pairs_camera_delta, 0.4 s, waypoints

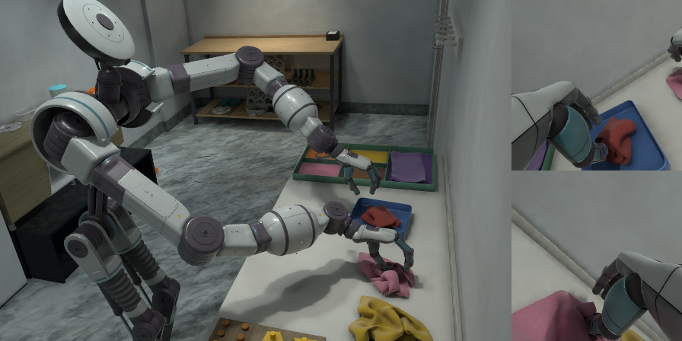R 445 301 1470, 45 89 9, 81 -36 -46, 42, tips 21 27 153, 30 89 154, 6 90 154. L 409 72 1749, 30 88 36, -90 14 40, 36, tips 21 -30 153, 30 -86 155, 6 -86 154. Base. Camera 1024, -7 -89 -45

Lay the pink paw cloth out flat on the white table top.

R: position x=+6 y=+7 z=+5 rotation rx=+4.0 ry=-12.6 rz=+13.1 thumb thumb_x=+0 thumb_y=+0 thumb_z=+0 index index_x=+0 index_y=+0 index_z=+0 middle middle_x=+0 middle_y=-1 middle_z=+0 | L: position x=+0 y=+0 z=+0 grip=+1 thumb thumb_x=+0 thumb_y=+0 thumb_z=+0 index index_x=+0 index_y=-1 index_z=+0 middle middle_x=+0 middle_y=+0 middle_z=+0 | base forward=+0 left=+0 turn_left=+0.0
